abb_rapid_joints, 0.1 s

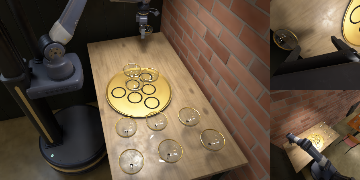R joints -16 50 58 0 73 32, 607 157 174, -1 -1 -100, -28 -96 1, 110. Torso joints 515. Base. Camera 243 -945 888, 18 65 -74, 96 -27 -1
MoveAbsJ [-16.1,49.7,57.8,-0.3,73.1,32.3], vmax, fine, tool0;
g_MoveTo 109.5;
Set_torso [514.5];
Set_base [0.0,0.0,0.0];

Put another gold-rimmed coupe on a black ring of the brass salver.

MoveAbsJ [-19.4,56.2,46.6,0.2,77.4,30.8], vmax, fine, tool0;
